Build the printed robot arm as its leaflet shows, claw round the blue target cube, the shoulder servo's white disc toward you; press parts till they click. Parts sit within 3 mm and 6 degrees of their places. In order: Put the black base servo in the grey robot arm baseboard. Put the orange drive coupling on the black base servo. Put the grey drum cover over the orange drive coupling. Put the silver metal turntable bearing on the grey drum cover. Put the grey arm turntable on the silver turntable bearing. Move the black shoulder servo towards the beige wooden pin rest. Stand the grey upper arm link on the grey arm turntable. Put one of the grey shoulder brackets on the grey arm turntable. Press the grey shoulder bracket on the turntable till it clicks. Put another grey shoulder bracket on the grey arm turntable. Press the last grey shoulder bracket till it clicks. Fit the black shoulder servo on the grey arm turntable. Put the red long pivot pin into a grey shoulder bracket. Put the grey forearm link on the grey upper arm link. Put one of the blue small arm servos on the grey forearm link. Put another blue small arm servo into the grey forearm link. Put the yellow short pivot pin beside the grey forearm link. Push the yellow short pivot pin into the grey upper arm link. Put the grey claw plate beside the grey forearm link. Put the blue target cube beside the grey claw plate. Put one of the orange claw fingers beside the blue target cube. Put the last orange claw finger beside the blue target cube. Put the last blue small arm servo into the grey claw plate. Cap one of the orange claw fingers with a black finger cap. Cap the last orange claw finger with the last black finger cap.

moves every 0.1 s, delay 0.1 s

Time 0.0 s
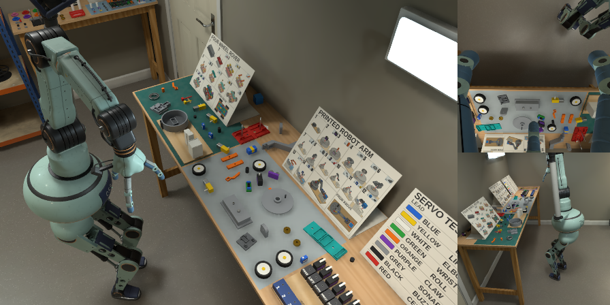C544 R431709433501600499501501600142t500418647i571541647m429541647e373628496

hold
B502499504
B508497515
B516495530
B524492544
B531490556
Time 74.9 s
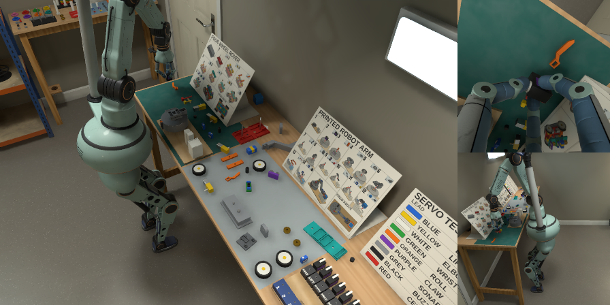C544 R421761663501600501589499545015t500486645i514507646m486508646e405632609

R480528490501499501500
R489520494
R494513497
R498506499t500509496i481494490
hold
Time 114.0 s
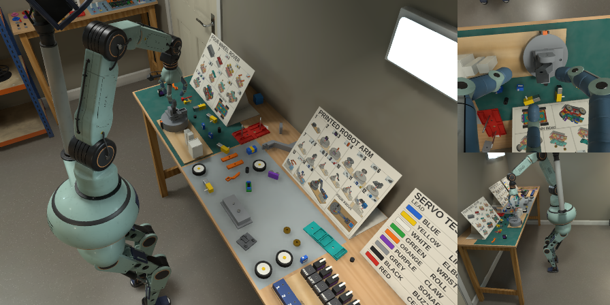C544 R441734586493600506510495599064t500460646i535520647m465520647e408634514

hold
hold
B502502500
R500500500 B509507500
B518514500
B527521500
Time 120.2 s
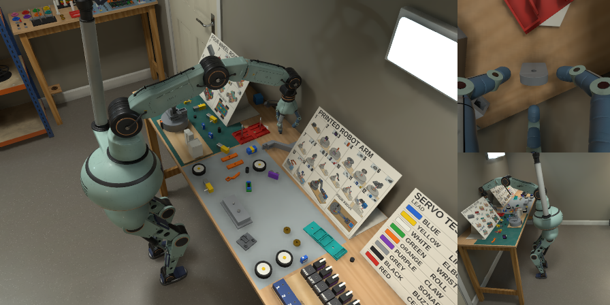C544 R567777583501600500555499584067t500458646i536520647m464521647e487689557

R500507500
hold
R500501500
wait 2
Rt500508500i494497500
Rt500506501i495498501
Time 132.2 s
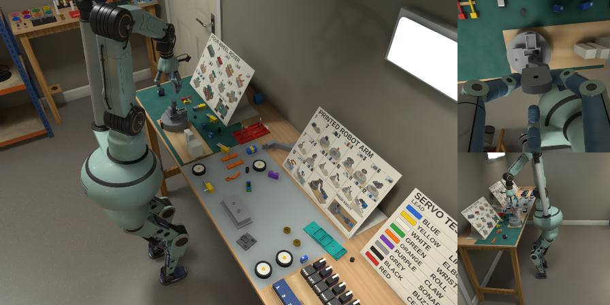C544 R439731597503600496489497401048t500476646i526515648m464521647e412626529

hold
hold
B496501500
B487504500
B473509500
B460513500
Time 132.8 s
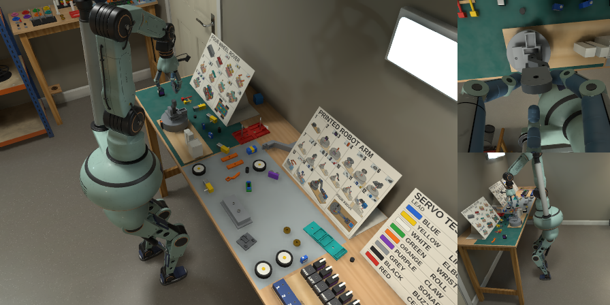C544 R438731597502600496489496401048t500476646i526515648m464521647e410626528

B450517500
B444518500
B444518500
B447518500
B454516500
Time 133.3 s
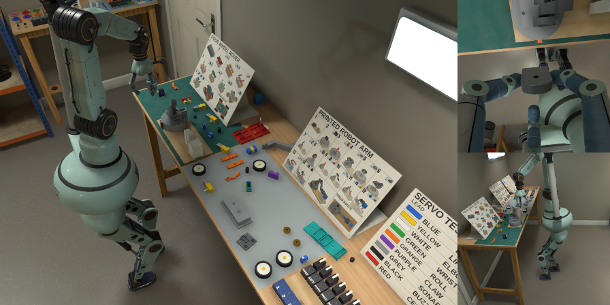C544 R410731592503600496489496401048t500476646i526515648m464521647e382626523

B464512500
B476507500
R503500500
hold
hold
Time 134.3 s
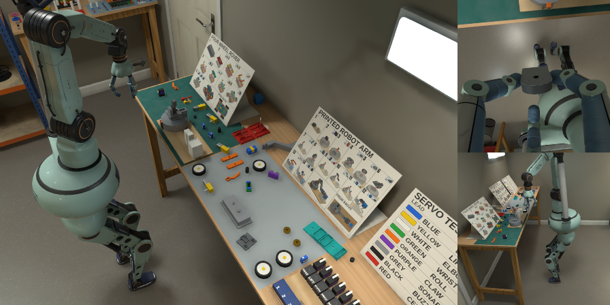C544 R393731589503600496489497401048t500476646i526515648m464521647e365626520

R502496500
R506491501
R518489504
R531491507
R543496510500500499500
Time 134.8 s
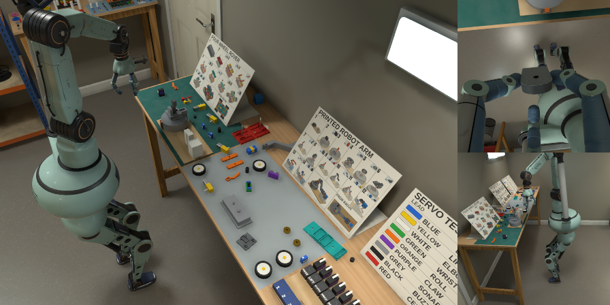C544 R396727589503600496489497401048t500476646i526515648m464521647e365626521

R552500511
R557505512
R558510512
R553517511499501498500
R544523510
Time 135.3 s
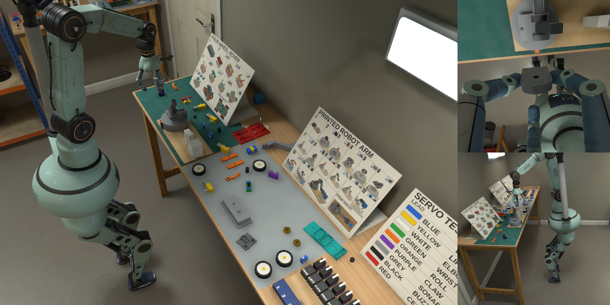C544 R424728595502600496489496401048t500476646i526515648m464521647e375628535

R530526507500500498500
R519525504
R508519502
R502513501
R500507500
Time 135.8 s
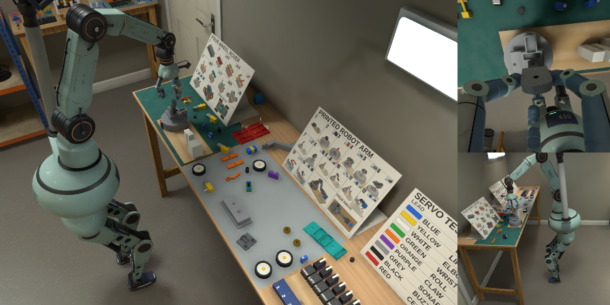C544 R439740598504600495488496401048t500476646i526515648m464521647e386634545

hold
hold
hold
R500506500
R500512500
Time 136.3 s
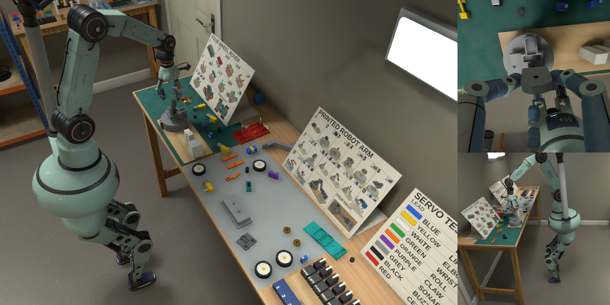C544 R439742598505600496488496401048t500476646i526515648m464521647e387634546

R501519501500499499500
R501523501
R499524500
R498521499500500499500
R498516499
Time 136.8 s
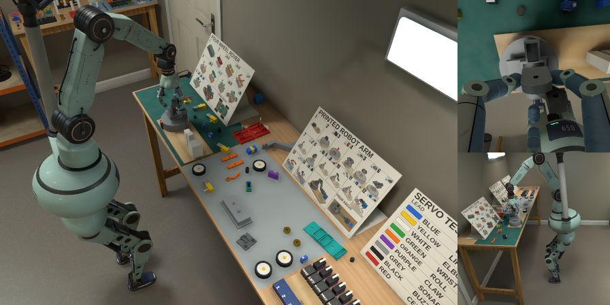C544 R439753598506600495489496401048t500476646i526515648m464521647e390637550

R498511499
R499506499500500500500
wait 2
R500500500
hold
R500502500
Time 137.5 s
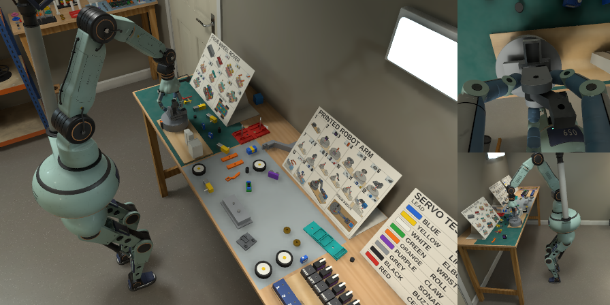C544 R439758597506600495489496401048t500476646i526515648m464521647e392638552

R499504499500500501500
R499504499
R499503500
R500503500
R500503500
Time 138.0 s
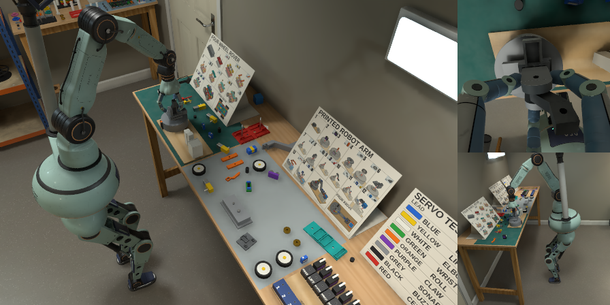C544 R438759597505600495489496401048t500476646i527515648m464521647e392639552

R500503500
R500503500
hold
hold
hold
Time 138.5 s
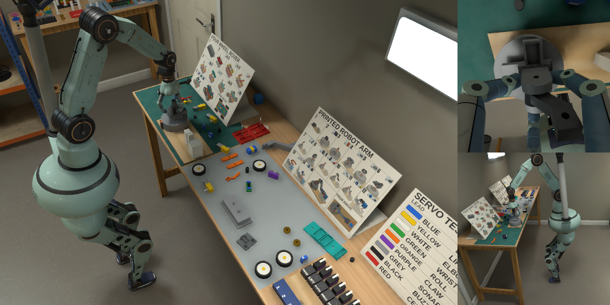C544 R439760597505600495489496401048t500476646i527515648m464521647e393639553

R500501500501499500500
R500502499501497500500
R500502499501497500500
R500503500501498500500
hold
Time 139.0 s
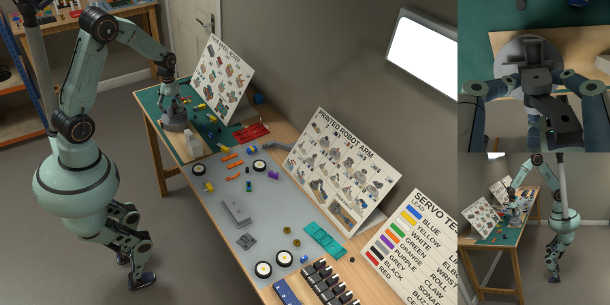C544 R439761597505600497492497400048t500476646i526515648m464521647e393639552

hold
hold
Rt500500501i496495499
R500500500t500501500i499500500
Rt500498500i502501500m498501500
Rt500497499i504502500m496502500
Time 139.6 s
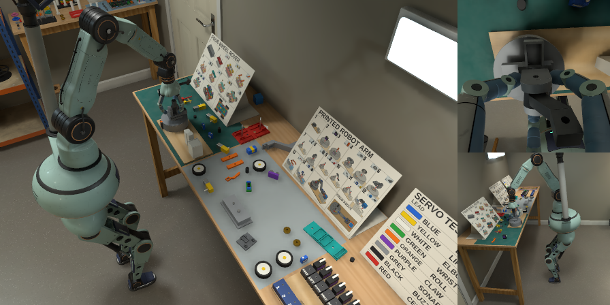C544 R439761597506600497493497400049t500475647i527516648m464521647e393639552

Rt500486500i511505499m492505500
R501498500t500485500i509505499m495502500
R501493501t500490500i505503499m500499500
R501487500m505497500
R502479498i499499499m507496500
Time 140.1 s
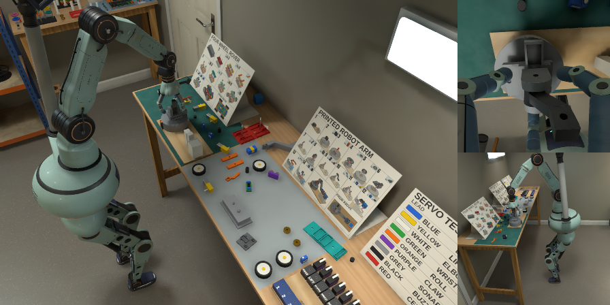C544 R439759597505600497493497400070t500460646i536521647m459523647e393639552

R503475494
R506481485
R508492477m502499500
R505501480
R503505487
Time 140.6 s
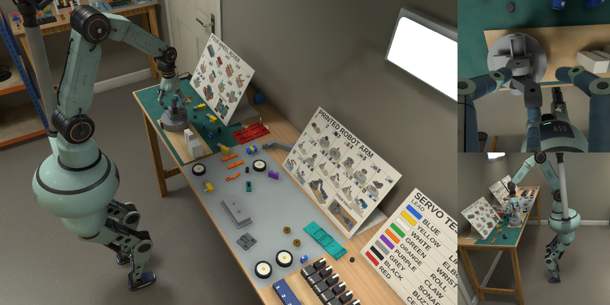C544 R441751590506600497493498400064t500460646i535520646m465520647e389635546

hold
R500501499
hold
hold
R500501500
R500503500
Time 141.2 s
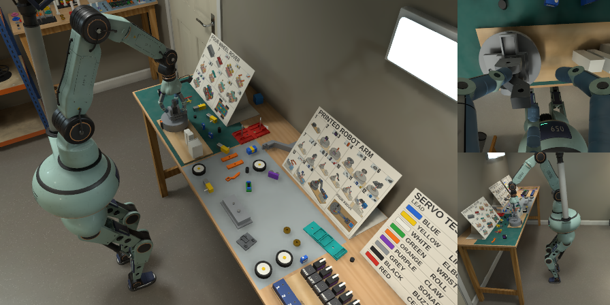C544 R442752588506600497493497400064t500460646i535520646m465520647e389634545

R500506500
R500507500
R500508499t500499501
R500509499
R500509499t500497502
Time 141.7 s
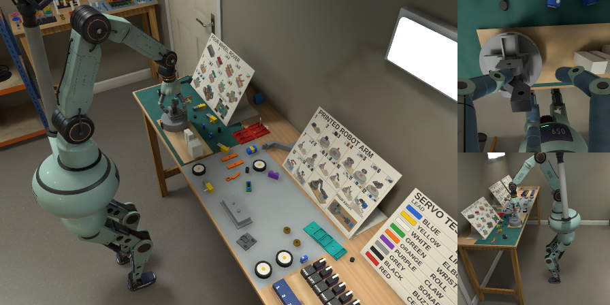C544 R442753588506600499493499400063t500462645i535520646m465520647e389635545

hold
hold
R502496500499500500500t500496502
R502490500500500500500t500496503
R503482501t500499501
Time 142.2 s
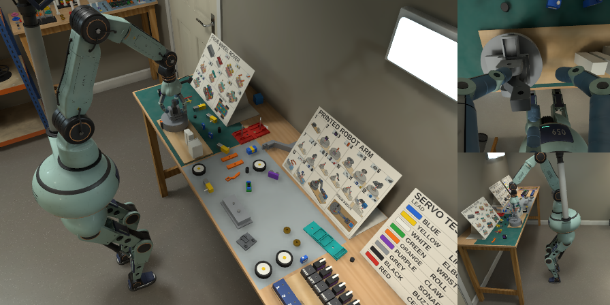C544 R442752588506600500493501400065t500459647i535520646m465520647e389634544

R503477502t500501499
R503478502t500502499
R501486501
R501494500
hold
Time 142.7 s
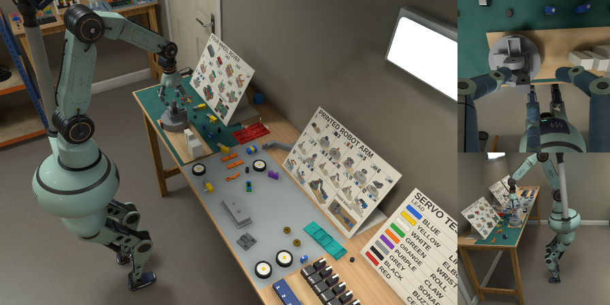C544 R443743589506600500493500400064t500460647i535520646m465520647e385632541

R500500500
hold
R500499500t500507500i495497500m505497500
R499495501t500513500i490494500m511494500
R498491504500499501500t500513500i490494500
R493490515500496501500t500506500i490494500m510494500
R488492528500492500500t500506500i496498500m505497500
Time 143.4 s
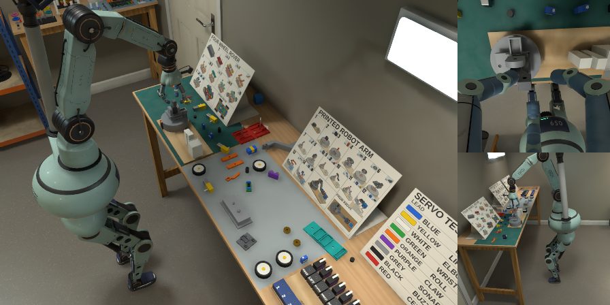C544 R443741589506600500493500400045t500471647i527515646m473515647e385632541

R483501540499485501500i496498500m504498500
R480511548499479501500t500504499i497499499m503498499
R478520553499475502500t500508497i491495497m509495496
R476523556500473502500t500500499i499499500m501500500
R476524556500473502500t500498501
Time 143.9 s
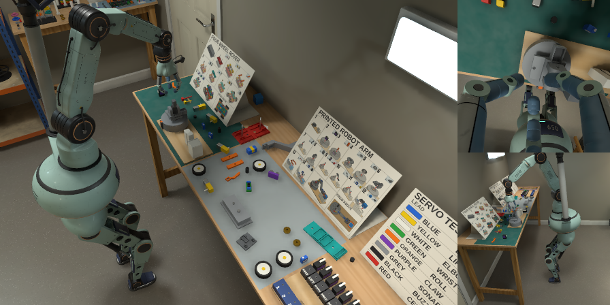C544 R434743611504600499524498403028t500478646i520512646m481511646e387636552

R475525556500472502500
R475526556501472502500
R476525555501473501500
R479524550501476501500
R481524544501479501500
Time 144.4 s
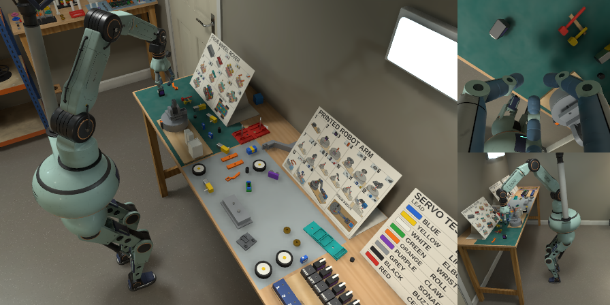C544 R421756642502600499568498427030t500476647i520511646m480512647e390650574

R485523535501485501500
R489521526501491501500
R494517515501495501500
R498512507
R500506502
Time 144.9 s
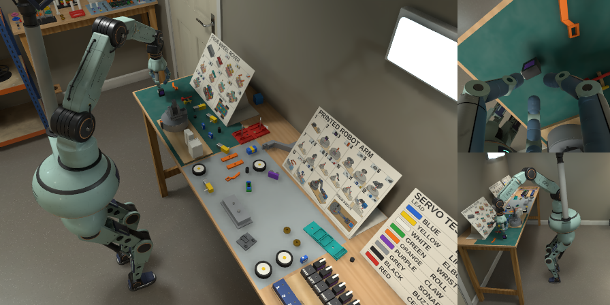C544 R414767659500600499584500446030t500476647i520511646m480512647e389663587

hold
hold
R500505500500501500500
R500511501500502500500
R501514501
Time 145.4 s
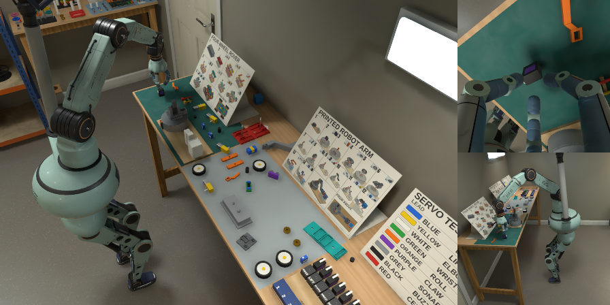C544 R414770659500600500584500446030t500476647i520511646m480512647e389664588

R501514500
R500512500501500499500
R500511500
R500508500
R500505500
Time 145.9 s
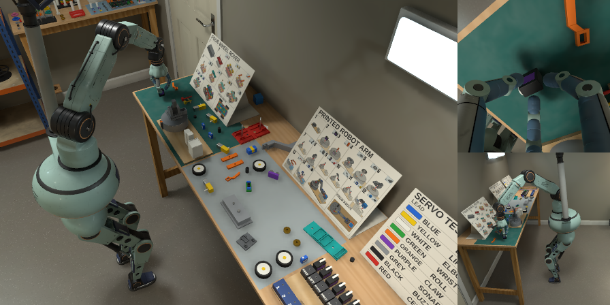C544 R414777660501600501583500445030t500476647i520511646m480512647e390667590

R500502500
hold
hold
Rt500507500i495498501m505497500
Rt500513500i490495501m510494500
Ri490494500m510494500
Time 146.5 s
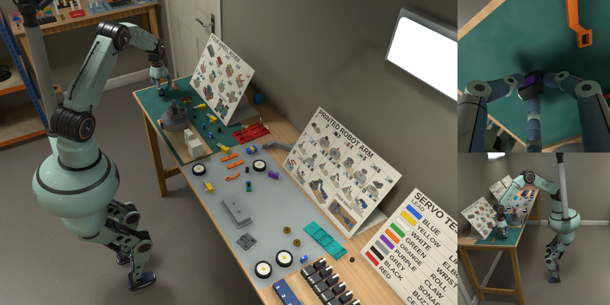C544 R414778660501600501583500445026t500480647i519511647m482511647e390668591

Rt500503498i496498498m504497498
Rt500506495i492495494m509493493
Rt500511493i487492491m514490490
Rt500509495i490495494m511493493
Ri491496495
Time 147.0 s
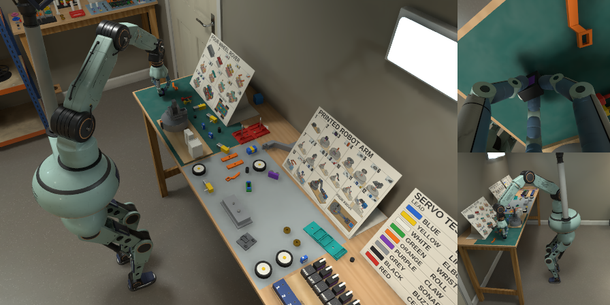C544 R414778660501600501583500445017t500484646i514508646m486509646e390668591

Ri492496496
hold
hold
R500495500
R500488500m510492495
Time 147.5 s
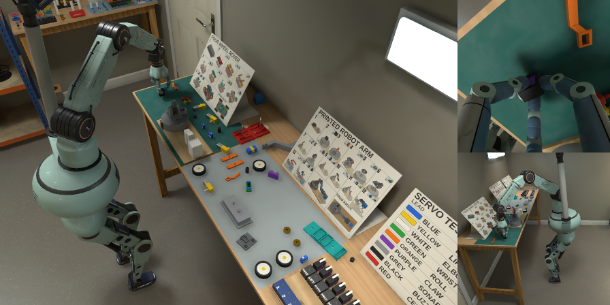C544 R414778660501600501583500445017t500484646i514508646m486509646e390668591

R499479500
R500473499
R503474495
R508479489
R515480478
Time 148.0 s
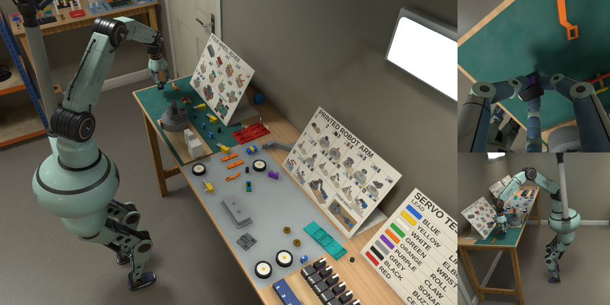C544 R415766658501600501583500445017t500484646i514508646m485509646e389662587

R522480468499499501500i492496496m510491494
R528480458
R532479453499499501500
R533478451t500509496i490495495m512490493
R533479450499499500500t500511495i489494494m514490491
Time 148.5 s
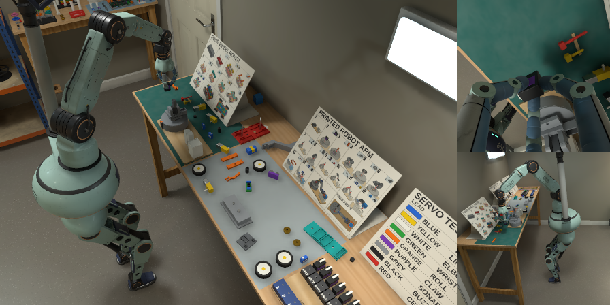C544 R428755637500600501584501446017t500484646i514508646m485509646e392650573

R533480450499498500500t500512494i487493493m515489490
R534481451i488493493
R531485455499499501500
R528490459
R522500468
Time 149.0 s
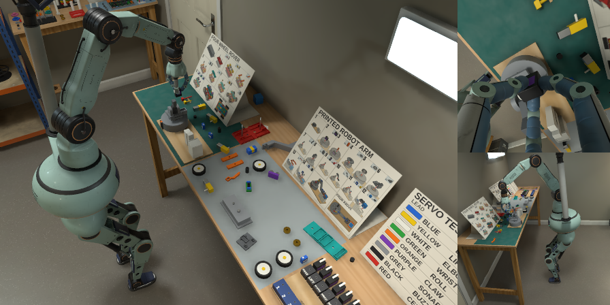C544 R445745611499600500585501448016t500484646i514508645m485508646e395641556

R515509477499499500500
R506518488t500510495i491495495m512490492
R499524495t500508496i493497497m510491494
R497521497
R496513498
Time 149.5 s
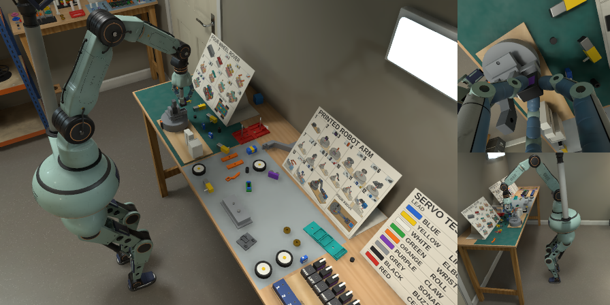C544 R450753602498600499586501449017t500483646i514508645m485508646e398642553

R498505499i493497497
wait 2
R500500500
hold
R499502499500499501500
R498504499500499502500
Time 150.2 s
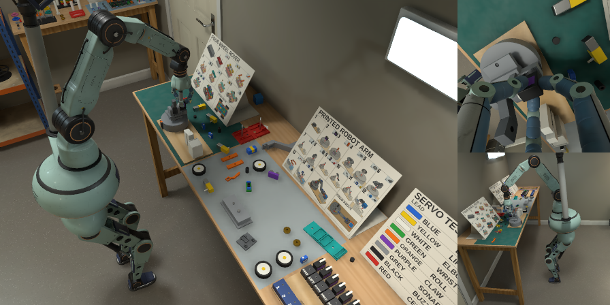C544 R449756602499600499586501449017t500483646i514508646m485508646e399642554

R499504499
R500503500
R500503500t499509496i494496497
R500503500
R500503500
